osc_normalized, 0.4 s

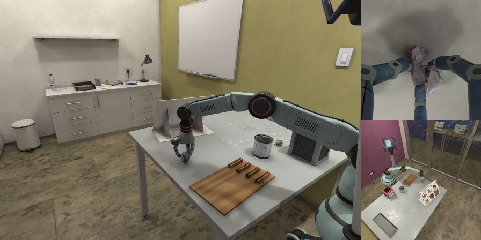R 583 314 33, 0 0 -100, 94 -33 0, 44, tips 0 -27 146, 27 16 146, -27 15 146. Base. Camera -164 864 594, 77 -53 -36, -56 -83 1

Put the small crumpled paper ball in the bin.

[-0.005, -0.019, 0.202, 0.000, 0.000, 0.000, 0.60, 0.000, 0.001, 0.007, 0.000, 0.000, 0.000, 0.009, 0.007, 0.001, 0.000, 0.000, 0.000]
